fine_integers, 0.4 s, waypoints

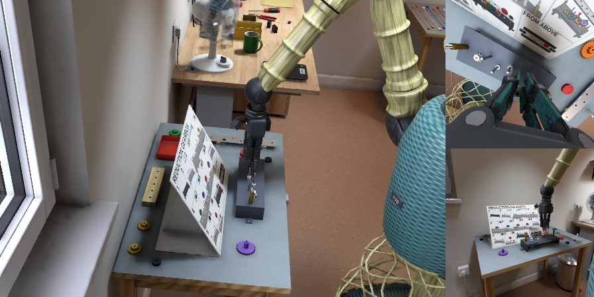R 561 -318 144, 0 0 -100, -6 -100 0, 12. Camera 1021 1069 1123, -21 -81 -55, -98 21 7
56091,-31803,14383,-31385,921,74,1214

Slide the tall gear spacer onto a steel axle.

55984,-31897,13308,-31339,1879,65,895
